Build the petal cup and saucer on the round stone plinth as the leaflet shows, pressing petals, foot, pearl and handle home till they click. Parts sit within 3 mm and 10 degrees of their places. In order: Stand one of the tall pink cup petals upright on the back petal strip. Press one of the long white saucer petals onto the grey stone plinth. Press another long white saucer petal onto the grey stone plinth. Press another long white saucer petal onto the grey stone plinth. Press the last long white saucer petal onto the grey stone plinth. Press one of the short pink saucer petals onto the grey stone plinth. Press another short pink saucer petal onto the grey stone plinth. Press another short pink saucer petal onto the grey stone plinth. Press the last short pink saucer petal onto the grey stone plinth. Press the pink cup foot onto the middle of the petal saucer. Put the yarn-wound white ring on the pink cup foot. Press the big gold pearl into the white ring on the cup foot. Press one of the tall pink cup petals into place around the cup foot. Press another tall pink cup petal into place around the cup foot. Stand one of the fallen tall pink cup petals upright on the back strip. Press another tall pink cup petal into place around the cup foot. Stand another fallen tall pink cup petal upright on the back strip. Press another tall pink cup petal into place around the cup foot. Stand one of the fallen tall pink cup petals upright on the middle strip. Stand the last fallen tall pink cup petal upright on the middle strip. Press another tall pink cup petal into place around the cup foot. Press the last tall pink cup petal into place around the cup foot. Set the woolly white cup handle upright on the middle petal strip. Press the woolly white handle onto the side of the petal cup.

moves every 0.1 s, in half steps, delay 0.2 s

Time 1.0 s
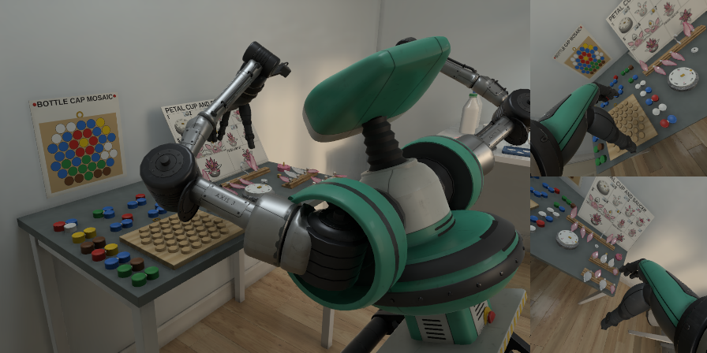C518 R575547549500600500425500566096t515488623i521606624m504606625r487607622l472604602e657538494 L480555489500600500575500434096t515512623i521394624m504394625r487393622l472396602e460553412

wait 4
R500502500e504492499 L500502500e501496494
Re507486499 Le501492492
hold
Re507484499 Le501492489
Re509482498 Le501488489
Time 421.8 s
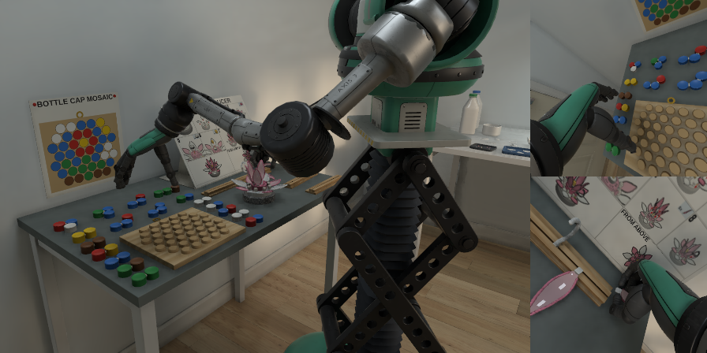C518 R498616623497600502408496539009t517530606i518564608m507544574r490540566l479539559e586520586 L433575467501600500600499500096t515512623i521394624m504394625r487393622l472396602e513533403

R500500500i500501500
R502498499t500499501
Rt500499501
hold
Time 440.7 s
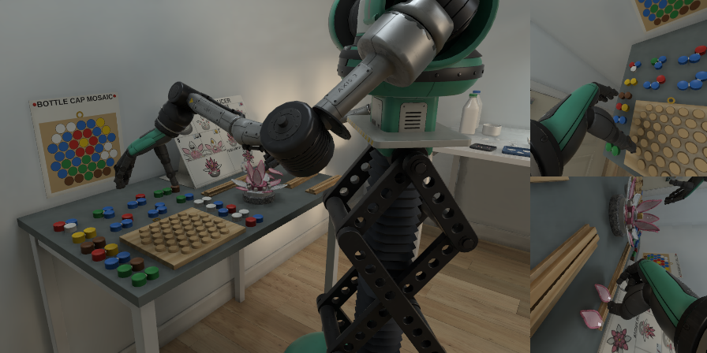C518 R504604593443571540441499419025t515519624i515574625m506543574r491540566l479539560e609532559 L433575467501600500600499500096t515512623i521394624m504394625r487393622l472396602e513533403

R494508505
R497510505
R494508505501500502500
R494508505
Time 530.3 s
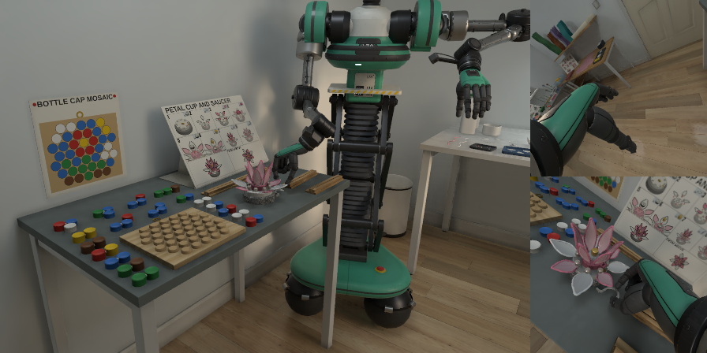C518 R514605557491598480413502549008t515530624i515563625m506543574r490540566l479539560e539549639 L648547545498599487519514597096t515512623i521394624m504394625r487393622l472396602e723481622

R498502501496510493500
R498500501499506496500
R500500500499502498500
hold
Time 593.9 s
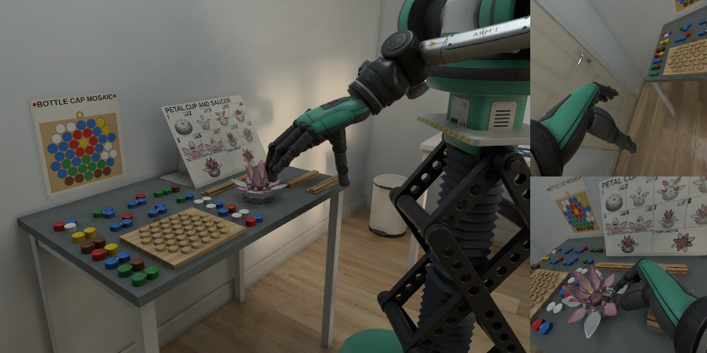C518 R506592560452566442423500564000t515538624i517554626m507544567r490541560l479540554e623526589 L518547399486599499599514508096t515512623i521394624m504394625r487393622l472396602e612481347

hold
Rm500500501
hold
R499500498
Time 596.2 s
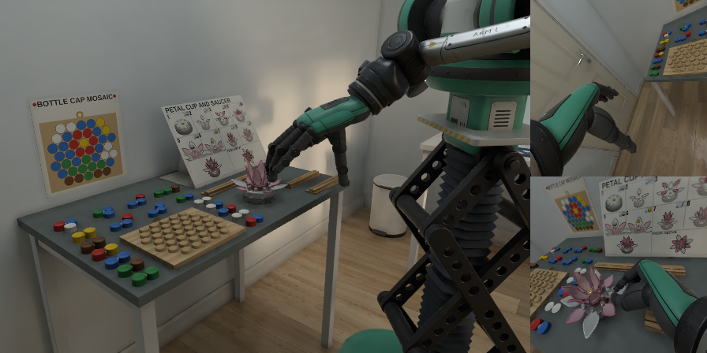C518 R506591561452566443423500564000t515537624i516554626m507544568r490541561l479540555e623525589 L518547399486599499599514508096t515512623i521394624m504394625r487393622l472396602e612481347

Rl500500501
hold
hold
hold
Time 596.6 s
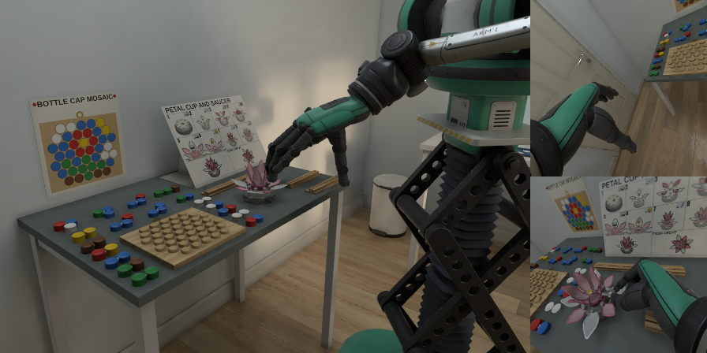C518 R506591561452566443423500564000t515537624i516554626m507544569r490541562l478540556e623525589 L518547399486599499599514508096t515512623i521394624m504394625r487393622l472396602e612481347

Rr500500501
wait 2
R500500497503500497500
R500498497505500496500e489486512
R499498496e489486512
R500498497503500497500e492492506
Re498498501
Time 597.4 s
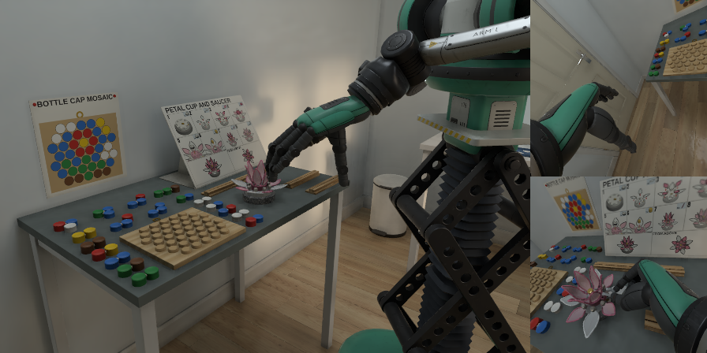C518 R506591561453568444423499564000t516537624i516553626m507544569r490541562l478540556e621523591 L518547399486599499599514508096t515512623i521394624m504394625r487393622l472396602e612481347

hold
hold
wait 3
R499498498502500499500
R499498496503500497500
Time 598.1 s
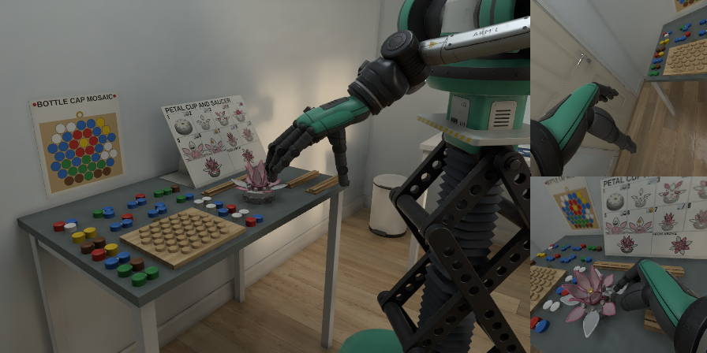C518 R506591560454569445423500564000t516537624i516553626m507544569r490541562l478540556e621523591 L518547399486599499599514508096t515512623i521394624m504394625r487393622l472396602e612481347

R497498497503500497500
R497498497505500496500
R497498497506500495500
R497500497506500495500
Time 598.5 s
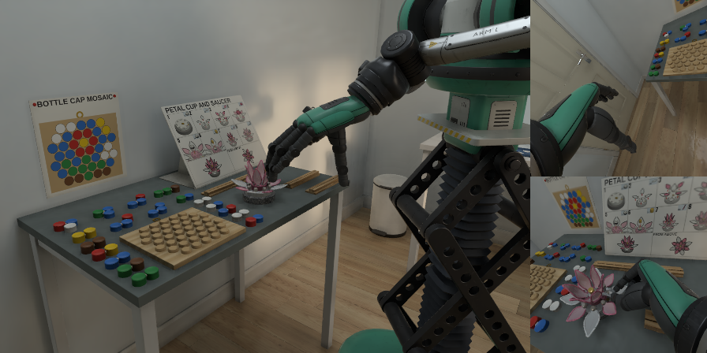C518 R506591560455571446423500564000t516537624i516553626m507544569r490541562l478540556e620522592 L518547399486599499599514508096t515512623i521394624m504394625r487393622l472396602e612481347

R499500498506500495500
R499498498505500496500
hold
hold
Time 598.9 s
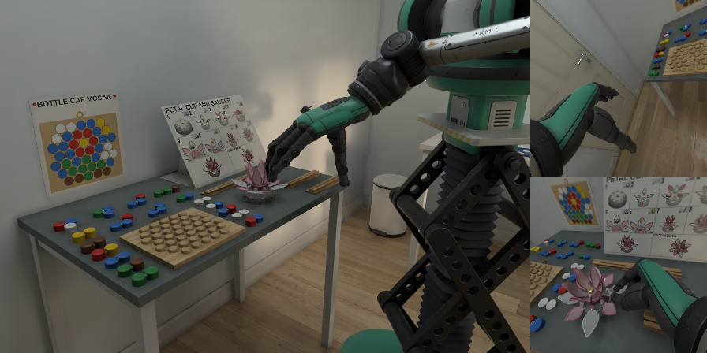C518 R505591559458575449423500564000t516537624i516553626m507544569r490541562l478540556e618521593 L518547399486599499599514508096t515512623i521394624m504394625r487393622l472396602e612481347

R500500500
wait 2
R499500498502500499500
R497500497506500495500
R496498495508500494500
R496498495508500494500
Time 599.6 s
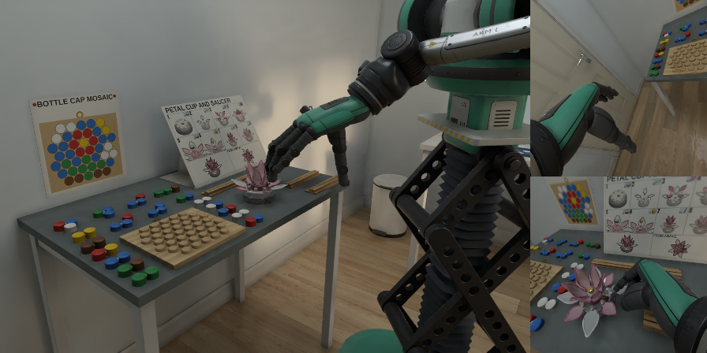C518 R505591559458576450423500564000t516537624i516553626m507544569r490541562l478540556e617520593 L518547399486599499599514508096t515512623i521394624m504394625r487393622l472396602e612481347

R497500497508500494500
R497502497506500495500
R497502497505500496500
R497504497
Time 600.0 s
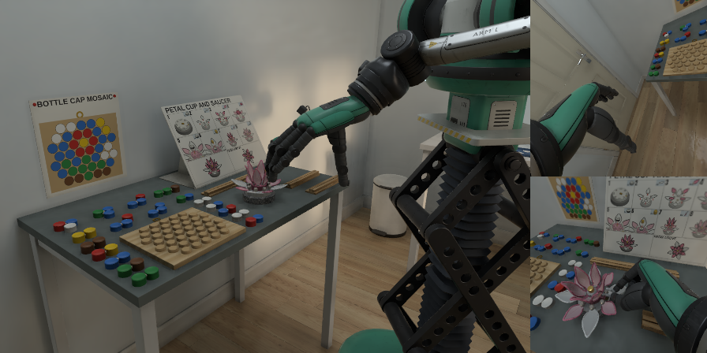C518 R505591559462581455423500564000t516537624i516553626m507544569r490541562l478540556e614519594 L518547399486599499599514508096t515512623i521394624m504394625r487393622l472396602e612481347

hold
R499504498
R499504498
hold
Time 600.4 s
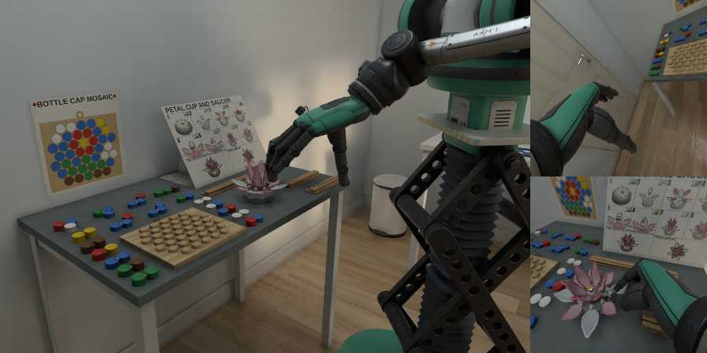C518 R504592558463582456423500564000t516537624i516553626m507544569r490541562l478540556e613520594 L518547399486599499599514508096t515512623i521394624m504394625r487393622l472396602e612481347

hold
R500500500
hold
hold
hold
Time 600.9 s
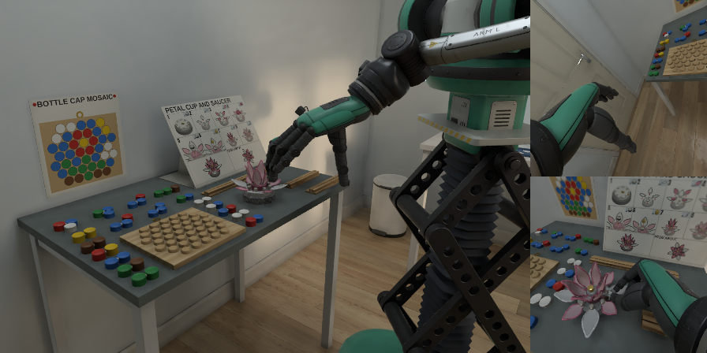C518 R504592558463582456423500564000t516537624i516553626m507544569r490541562l478540556e613520594 L518547399486599499599514508096t515512623i521394624m504394625r487393622l472396602e612481347

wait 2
Rt500503499i500498499
Rt500501500i500499500
Rt500499500i500501500
Rt500498500i500501500
Rt500497500i500502500
Rt500497500i499503500
R500498500t500495500i499507500m500500502r500500501l500500501
Rt500497500r500500502l500500502
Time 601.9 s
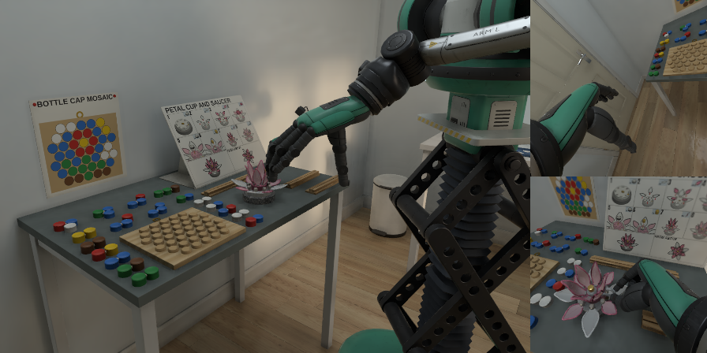C518 R504592558463582456423500564000t515534625i516555626m507544569r490541562l478540556e613520594 L518547399486599499599514508096t515512623i521394624m504394625r487393622l472396602e612481347

Rm500499503
Rm500500502r500500502
Rm500500502r500500502l500500501
Ri500501500m500500502
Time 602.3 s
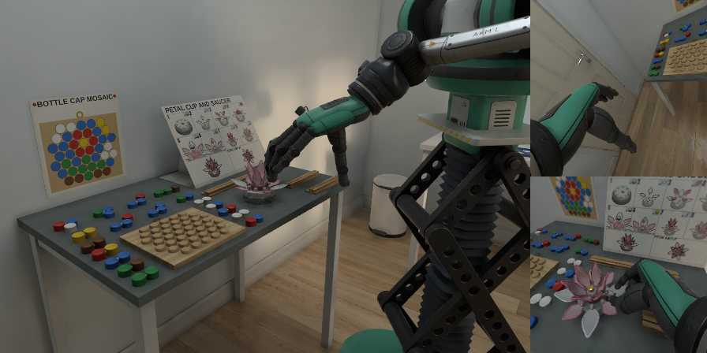C518 R504592558463582456423500564007t515531625i515562626m507543573r491541565l478540558e613520594 L518547399486599499599514508096t515512623i521394624m504394625r487393622l472396602e612481347

Rr500499501
Rl501499501
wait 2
R501492502t500499500i500502500
R504484505
R509476511
R516472513t500498500i500502500
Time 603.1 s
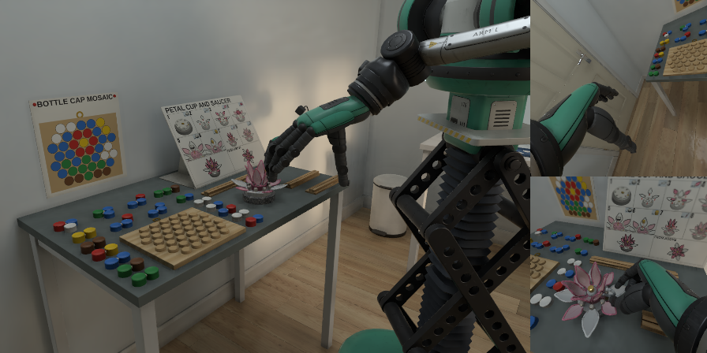C518 R504590558463582456423500564008t515530625i516563626m507543574r491540566l479539559e614518595 L518547399486599499599514508096t515512623i521394624m504394625r487393622l472396602e612481347

R533474515t500493500i500507500
R550480516t500487500i500512500
R569488518t500486500i500514500
R579494518
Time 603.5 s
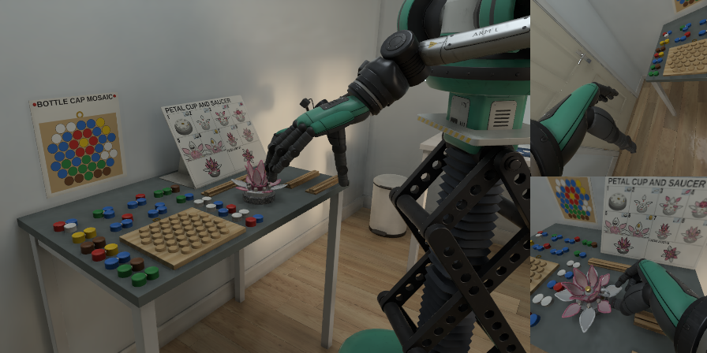C518 R512585562463582456423499564021t515522625i516572626m507543574r491540566l479539559e618510598 L518547399486599499599514508096t515512623i521394624m504394625r487393622l472396602e612481347

R575498519
R562500516
R546500511i499500500
R530498509
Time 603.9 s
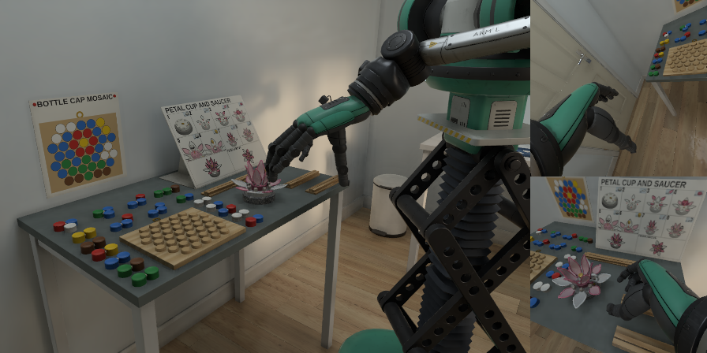C518 R525584565463582456423499564032t515515625i516579626m507543574r491540566l479539559e632506597 L518547399486599499599514508096t515512623i521394624m504394625r487393622l472396602e612481347

R518498506
R510498502e515502493
Re512508493
hold
